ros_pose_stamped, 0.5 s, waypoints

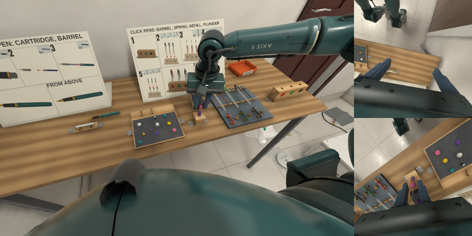R 432 -207 103, 0 0 -100, 33 94 0, 25. L 311 364 288, 0 0 -100, 0 100 0, 110. Base. Head -16 51. Camera 103 -21 477, 61 -18 -77, -28 -96 0
right_pose: {position: {x: 0.4324, y: -0.2071, z: 0.1033}, orientation: {x: -0.166, y: -0.986, z: 0.002, w: 0.001}}
right_gripper: {position: 0.0245}
left_pose: {position: {x: 0.3107, y: 0.3644, z: 0.2875}, orientation: {x: 0.000, y: -1.000, z: 0.000, w: 0.000}}
left_gripper: {position: 0.1100}
base: {forward: 0.0000, left: 0.0000, turn_left: 0.000}
head: {pan: -0.281, tilt: 0.884}

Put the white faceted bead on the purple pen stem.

right_pose: {position: {x: 0.4370, y: -0.1748, z: 0.1849}, orientation: {x: -0.139, y: -0.990, z: 0.000, w: -0.001}}
base: {forward: -0.0002, left: -0.0002, turn_left: 0.000}
